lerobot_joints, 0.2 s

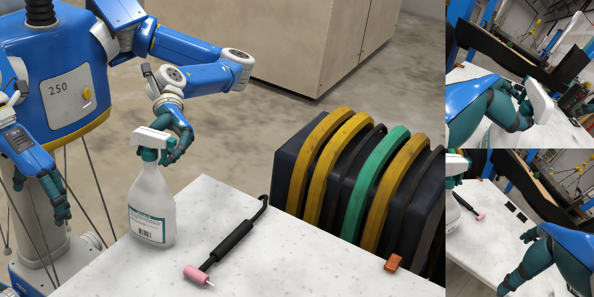R joints 32 93 2 115 -92 87 -146, 491 -367 231, 0 0 -100, 100 0 0, 96, tips 15 -12 123, 21 106 124, 4 106 125. L joints 65 41 -53 124 22 -53 140, 531 -129 211, 12 -96 -26, -99 -13 1, 26, tips 16 -18 124, 15 -75 125, 6 -44 68. Torso joints 547. Camera 1142 -780 849, -47 67 -57, 80 60 5
{"right_j1.pos": 31.9, "right_j2.pos": 93.0, "right_j3.pos": 2.3, "right_j4.pos": 115.2, "right_j5.pos": -92.0, "right_j6.pos": 86.7, "right_j7.pos": -145.7, "right_grip.pos": 100, "right_thumb_x.pos": 15.0, "right_thumb_y.pos": -12.0, "right_thumb_z.pos": 123.1, "right_index_x.pos": 21.2, "right_index_y.pos": 105.6, "right_index_z.pos": 124.3, "right_middle_x.pos": 4.0, "right_middle_y.pos": 106.3, "right_middle_z.pos": 125.3, "left_j1.pos": 64.6, "left_j2.pos": 40.9, "left_j3.pos": -53.0, "left_j4.pos": 123.6, "left_j5.pos": 22.3, "left_j6.pos": -53.1, "left_j7.pos": 139.7, "left_grip.pos": 27, "left_thumb_x.pos": 16.2, "left_thumb_y.pos": -18.1, "left_thumb_z.pos": 123.9, "left_index_x.pos": 15.0, "left_index_y.pos": -75.1, "left_index_z.pos": 125.3, "left_middle_x.pos": 6.2, "left_middle_y.pos": -43.7, "left_middle_z.pos": 68.3, "t1.pos": 547.1}

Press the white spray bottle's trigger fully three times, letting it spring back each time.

{"right_j1.pos": 31.9, "right_j2.pos": 93.1, "right_j3.pos": 2.4, "right_j4.pos": 115.3, "right_j5.pos": -92.0, "right_j6.pos": 86.7, "right_j7.pos": -145.6, "right_grip.pos": 100, "right_thumb_x.pos": 15.0, "right_thumb_y.pos": -12.0, "right_thumb_z.pos": 123.1, "right_index_x.pos": 21.2, "right_index_y.pos": 105.6, "right_index_z.pos": 124.3, "right_middle_x.pos": 4.0, "right_middle_y.pos": 106.3, "right_middle_z.pos": 125.3, "left_j1.pos": 64.4, "left_j2.pos": 40.9, "left_j3.pos": -52.9, "left_j4.pos": 124.2, "left_j5.pos": 21.9, "left_j6.pos": -53.6, "left_j7.pos": 139.8, "left_grip.pos": 12, "left_thumb_x.pos": 17.1, "left_thumb_y.pos": -46.5, "left_thumb_z.pos": 116.1, "left_index_x.pos": 18.6, "left_index_y.pos": -47.4, "left_index_z.pos": 117.5, "left_middle_x.pos": 6.2, "left_middle_y.pos": -43.7, "left_middle_z.pos": 66.1, "t1.pos": 547.3}
